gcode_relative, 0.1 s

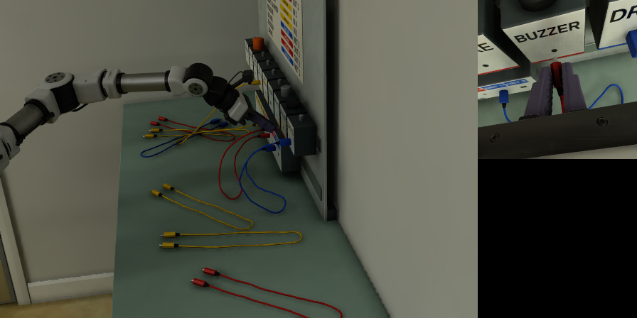R 950 208 194, 76 0 -65, 0 -100 0, 13. Base. Camera 688 -1371 871, 10 90 -43, 99 -14 -6

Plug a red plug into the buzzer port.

G91 G1 X2.7 Y0.5 Z-0.2 A0.0 B0.0 C0.0 S0.0
